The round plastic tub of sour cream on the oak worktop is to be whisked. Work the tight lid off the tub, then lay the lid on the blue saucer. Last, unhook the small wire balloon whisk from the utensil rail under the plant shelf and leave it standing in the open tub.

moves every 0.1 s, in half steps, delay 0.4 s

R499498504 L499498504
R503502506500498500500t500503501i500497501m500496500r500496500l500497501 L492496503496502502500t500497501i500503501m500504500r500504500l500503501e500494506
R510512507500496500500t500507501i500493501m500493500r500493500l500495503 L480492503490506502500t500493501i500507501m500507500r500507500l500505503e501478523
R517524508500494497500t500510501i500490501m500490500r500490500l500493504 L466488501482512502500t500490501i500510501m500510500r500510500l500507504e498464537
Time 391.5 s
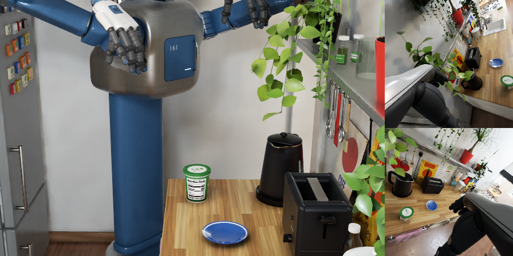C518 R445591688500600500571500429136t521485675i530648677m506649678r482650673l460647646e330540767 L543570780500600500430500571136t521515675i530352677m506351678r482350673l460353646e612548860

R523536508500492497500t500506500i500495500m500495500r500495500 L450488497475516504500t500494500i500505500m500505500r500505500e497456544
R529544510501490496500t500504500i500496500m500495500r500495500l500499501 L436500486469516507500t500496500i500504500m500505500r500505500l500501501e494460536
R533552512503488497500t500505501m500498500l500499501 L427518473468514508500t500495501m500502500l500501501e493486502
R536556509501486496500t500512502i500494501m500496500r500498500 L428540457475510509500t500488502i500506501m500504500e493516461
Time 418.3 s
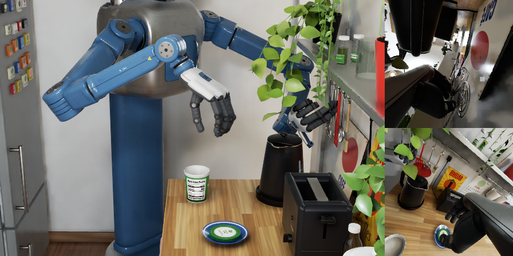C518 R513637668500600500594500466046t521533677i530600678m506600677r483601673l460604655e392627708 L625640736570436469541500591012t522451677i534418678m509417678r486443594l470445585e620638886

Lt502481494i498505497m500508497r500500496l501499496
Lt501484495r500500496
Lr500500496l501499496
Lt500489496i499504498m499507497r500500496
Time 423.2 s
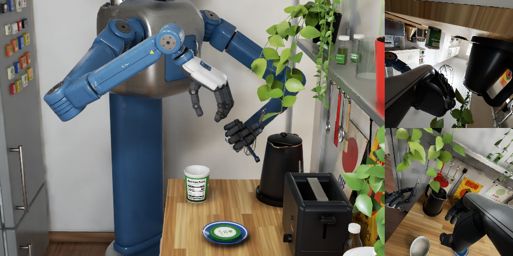C518 R512631690498599516599504486040t522536676i530597678m506598678r483598673l460601655e393627708 L557664743552437442570492571000t523445676i533426677m509420678r485439579l469441573e611653882

R504470531507494510500 L420458463499524504500e485486442
R505470527505494510500 L421456461496524502500e484480438
R506472522505494510500 L421456459494524500500e482476434
R503476517503496508500 L424458456494524500500e479474431
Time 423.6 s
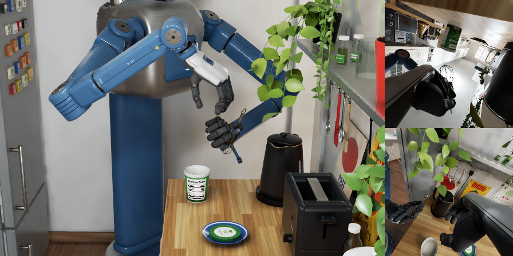C518 R512626698493597523599509492040t522536676i530597678m506598678r483598673l460601655e398626707 L537660735548441435579497561001t522444676i533426677m509420678r485439579l469441573e605656870

R502480516502498507500 L431466451494524497500e478470433
R500482514502498507500 L442470448494522495500e478468436
R502486513502498504500e515488495 L459478456497518497500e483472448
R503490508e505486494 L476484470499512499500e489478465
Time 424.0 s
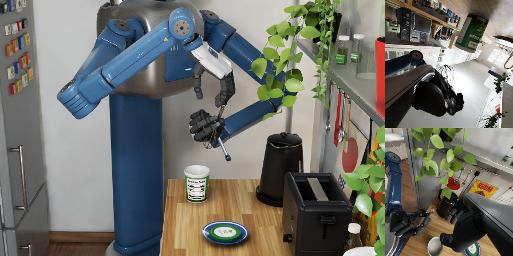C518 R513620703485595526599517497040t522536676i530597678m506598678r483598673l460601655e405623704 L519651725538439430588501548001t522445676i533425677m509420678r485439579l469441573e601653857

R502494507501500501500e503490497 L490492488t494486495i500502499
hold
R499496504500500500500 L502496504
hold
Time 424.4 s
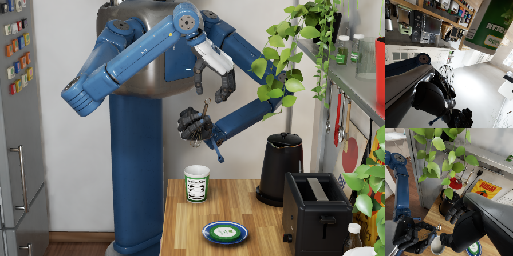C518 R513618705481594527598520499040t522536676i530597678m506598678r483598673l460601655e409620703 L508646714527436428594501535001t522445676i533425677m509420678r485439579l469441573e596648844

R500498503
hold
hold
R502500504
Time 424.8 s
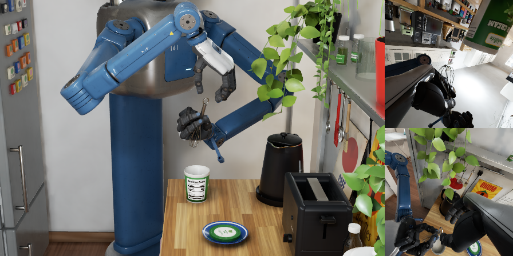C518 R513617705480594528598521499040t522536676i530597678m506598678r483598673l460601655e409619703 L507645713526436428594500534000t522445676i533426677m509420678r485439579l469441573e595647842

hold
hold
R499496504
hold
R496504507i500501500r500498500l501498500 Lm499513493
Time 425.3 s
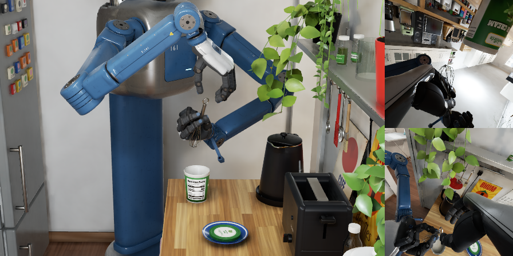C518 R513617705480594528598521499040t522536676i530597678m506598678r483598673l460601655e409619703 L507645713526436428594500534000t522445676i533426677m509420678r485439579l469441573e595647842

R488518513t500506499i500498500m500499500
R485528516500500497500t500501500i500499500r500499500
R485530516t500504500i500496500m500496500r500497500l500496500
R488532516i500496500m500495500r500496500l500496500
R491532516t500503500i500496500
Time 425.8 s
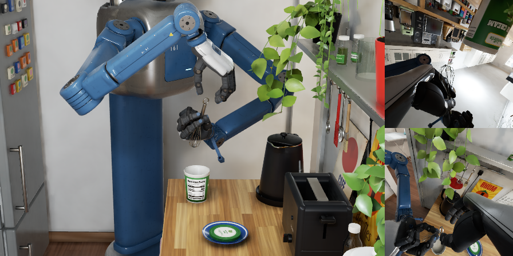C518 R513619705480594528598521499040t522536676i530597678m506598678r483597673l461600655e408619703 L507645713526436428594500534000t522445676i533426677m509420678r485439579l469441573e596647842

R495530514t500506499m500499500
R496526513t501517496i500492498m500496499
R495518509t499500500i500499500m500499500
R497506506t500503499i500497499m500498499
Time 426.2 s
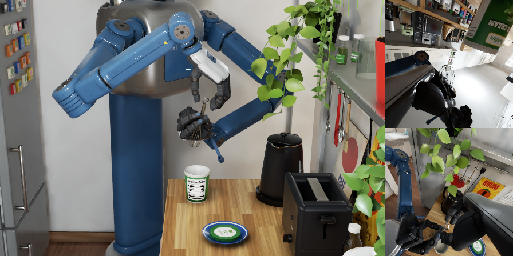C518 R510625708481594527598520499033t522540676i530594678m506594678r483594673l461596655e401622705 L507645713526436428594500534000t522445676i533426677m509420678r485439579l469441573e596647842

Rt499491503i500504502m500501501
Ri500502501
Rt500498502i500500501m500498501r500497500l500496500
Rt500505500i500494500m500495500r500495500l500495500
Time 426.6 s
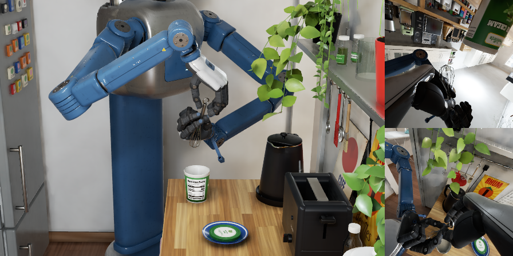C518 R508632710481594528598520499020t522548675i530588677m506590677r483592673l461595655e398625706 L507645713526436428594500534000t522445676i533426677m509420678r485439579l469441573e596647842

Rt500507500m500494500l500495500
Rt500506500i500494500m500495500r500495500l500495500
Rt500505500i500494500m500495500r500495500l500495500
Rt500505500i500494500m500494500r500495500l500495500
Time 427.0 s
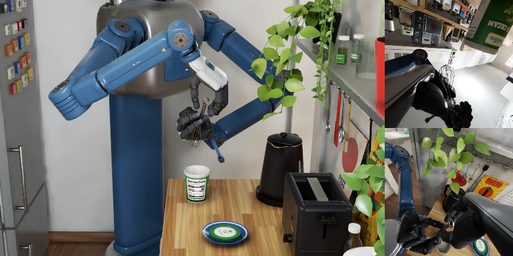C518 R509631710481594528598520499027t521543677i530590678m506591678r483592673l461594655e398625706 L507645713526436428594500534000t522445676i533426677m509420678r485439579l469441573e596647842

Rt500505500i500494500m500494500r500495500l500495500
Rt500501500i500498500m500494500r500495500l500495500
Ri500499499m500494499r500495500l500495500
Rt501508498i500494498m500499499r500494500l500494500
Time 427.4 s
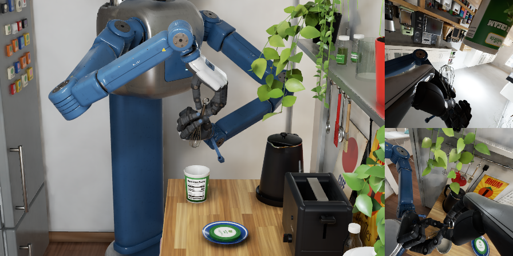C518 R509631710481594528598520499010t521551677i530582679m506583678r483584673l461587655e398625706 L507645713526436428594500534000t522445676i533426677m509420678r485439579l469441573e596647842

Rt502520494i499488496m500498498r500493500l500494500
Rt503530489i499483494m501496497
Rt504532487i498481493m501494497
Ri498479492l500499500 Lt497492497i500501500m499507497
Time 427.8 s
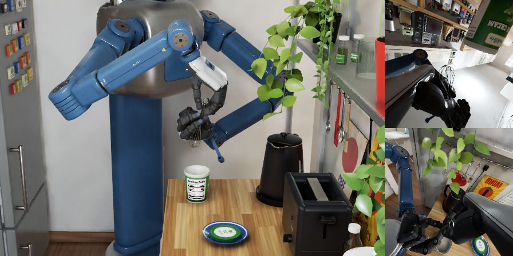C518 R509631710481594528598520499005t521552677i530580679m506575678r483578673l461580655e398625706 L507645713526436428594500534000t522445676i533426677m509420678r485439579l469441573e595647842

Rm500494498 Lt500499500i500501500m500500501
Rt505528488 Lt500501500i500499500m500499500
hold
Rt505522491i499483493m500497498 Lt499500499i500498499m500499499
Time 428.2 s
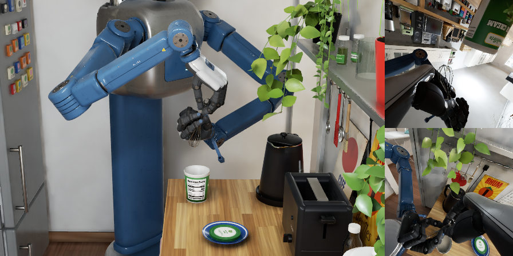C518 R508631710481594528598520499000t520557676i530579679m506575676r483572673l461575655e398625706 L507645713526436428594500534000t522445676i533426677m509420678r485439579l469441573e596647842

Rt505519493i499484494m500498499 Lt499500500i500498500m500498500
Lt499504500i500494501m500495500r500500501l500500501
Lt498509500i500489501m500492500r501503504l500500504
Lt498514499i500486501m500490500r500503509l500501505
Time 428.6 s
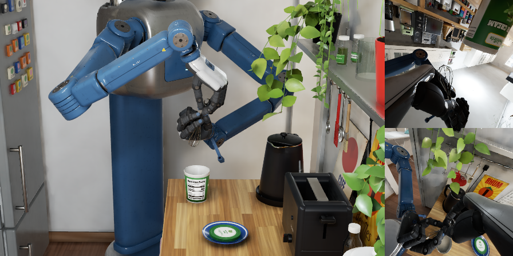C518 R509631710481594528598520499000t520558676i530579679m506574676r483572673l460575655e398625706 L507645713526436428594500534004t523447677i534425677m509419678r485439579l469441573e595647842

Rt505521492i498484494m501497498 Lt499512500i500487500m500491500r500501506l501502505
Rt505522492i498483494r500499500l500499500 Lt500506500m500495500r500501504l502504506
Li500496500r500500503l502503505
Rm500496498 Lt500499500l501502504
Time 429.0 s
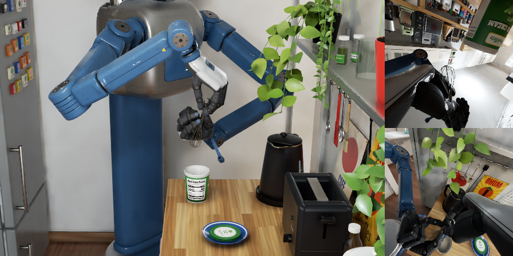C518 R509632710481594528598520499000t520558676i531578679m505574676r483572673l460575655e398625706 L507645713526436428594500534018t522454676i533417677m509412678r486441582l468441575e596647842

Rt506522491 Lr500500503l500500503
Lr500500503
Lr500500503
Rt506523492i498482493 L496494513
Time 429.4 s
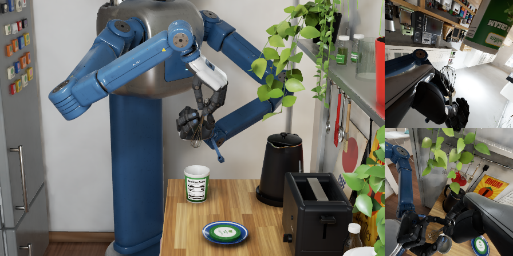C518 R509632710481594528598520499000t520558676i531578679m506574676r483571673l460574655e398625706 L507645713526436428594500534035t521462676i533406678m509406678r486443589l470445582e596647842

L490488531
Rt507524491i497482492m501496498 L482480549r500500501
Ri497482493m501494498 L478474562e513502521
R497500494t502515494i498491496m501496499r500499500l501499500 L476476560
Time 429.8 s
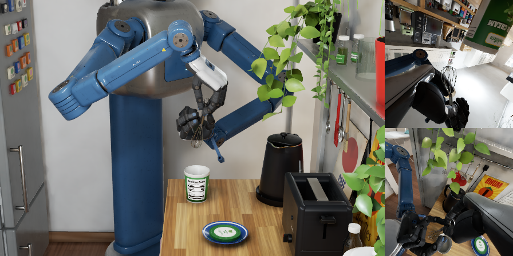C518 R509632710481594528598520499000t520558676i531578679m505574676r483571673l460574655e398625706 L507645713526436428594500534034t521461676i533406678m509406678r486443593l469445584e596647842

R492504473501502496500 L480480547
R487510455500504492500i498489496 L488488530
R483514443501504490500t503516494i498489496
R484514438501504487500t504519492i498487495m501494498 L499498504
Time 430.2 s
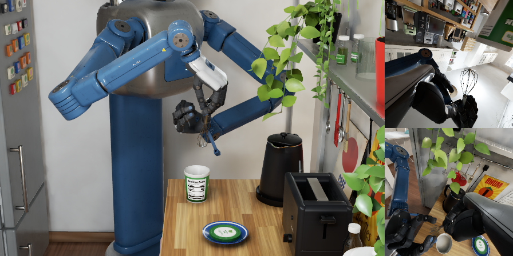C518 R509631710481594528598520499000t521564674i530573677m506574676r483571673l460574655e398625706 L503642721526436427594500534034t521461676i533406678m509406678r486443594l469445584e598648846

R484514438500504489500t504522490i498485494m501493497
R487512447500502492500t504523489i498485493
R489510459500502492500i498484493m501492496
R492506476
